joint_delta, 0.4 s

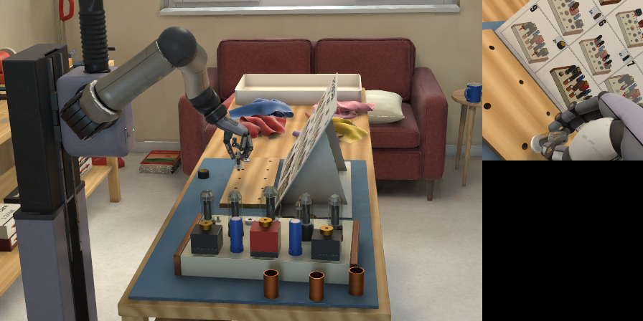R joints 128 8 61 123 -106 -65 118, 394 82 86, 0 0 -100, 100 1 0, 11, tips 13 27 104, 20 51 105, 5 52 105, -8 35 48. Torso joints 731. Base. Camera 669 -1846 718, -13 94 -31, 99 13 -3

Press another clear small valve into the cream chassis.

R563646499544549504372489t501516495i499493497m499492497r500501499 B500500500
